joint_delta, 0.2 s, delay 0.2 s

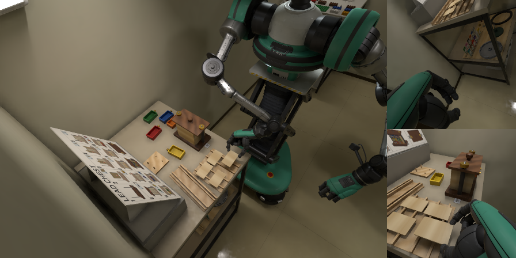R joints 68 -1 -107 86 -141 112 10, 408 29 852, 52 4 -85, 6 -100 0, 26, tips 15 19 124, 15 74 125, 7 45 63, -10 43 56, -22 42 51. L joints -33 37 27 107 75 -61 -56, 306 409 805, 0 0 -100, -80 60 0, 13, tips 15 -33 124, 24 -61 125, 7 -61 125, -10 -40 66, -21 -39 60. Torso joints 326. Base. Camera 862 297 1672, -41 -48 -78, -67 74 -9

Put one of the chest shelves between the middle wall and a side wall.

R549518435601563510615484t501512498i501488498m500500500r500500500l501499501 L499500501501500500501500t500500500i501499500m500500500r500500500l500500500 B500500500
